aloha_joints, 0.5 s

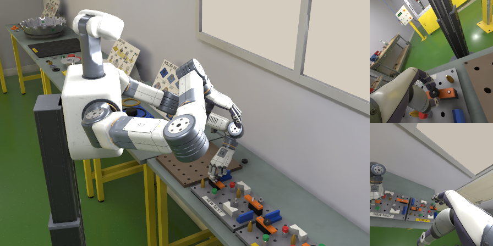R joints 108 50 -81 128 -103 93 -103, 461 -150 454, 0 0 -100, 100 0 0, 96, tips 15 -12 123, 21 106 124, 4 106 125, -13 107 122, -28 104 102. L joints 56 21 -71 56 97 -89 -109, 520 108 62, -2 -2 -100, 75 66 -2, 25, tips 17 -25 124, 24 -66 125, 6 -65 125, -10 -43 56, -22 -42 51. Torso joints 888. Base. Camera 133 -1459 1126, 14 88 -44, 99 -16 -1
[0.979, 0.359, -1.239, 0.979, 1.698, -1.552, -1.909, 0.26, 0.017, -0.025, 0.124, 0.024, -0.066, 0.125, 0.006, -0.065, 0.125, -0.010, -0.043, 0.056, -0.022, -0.042, 0.051, 1.885, 0.872, -1.417, 2.242, -1.800, 1.622, -1.793, 1.00, 0.015, -0.012, 0.123, 0.021, 0.106, 0.124, 0.004, 0.106, 0.125, -0.013, 0.107, 0.122, -0.028, 0.104, 0.102, 0.888, 0.000, 0.000, 0.000]

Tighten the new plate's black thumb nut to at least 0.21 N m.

[0.823, 0.628, -1.180, 1.413, 1.573, -0.991, -1.036, 0.38, 0.015, -0.021, 0.124, 0.024, -0.072, 0.125, 0.006, -0.071, 0.125, -0.010, -0.041, 0.062, -0.022, -0.041, 0.057, 1.885, 0.874, -1.416, 2.243, -1.799, 1.622, -1.794, 1.00, 0.015, -0.012, 0.123, 0.021, 0.106, 0.124, 0.004, 0.106, 0.125, -0.013, 0.107, 0.122, -0.028, 0.104, 0.102, 0.888, 0.000, 0.000, 0.000]
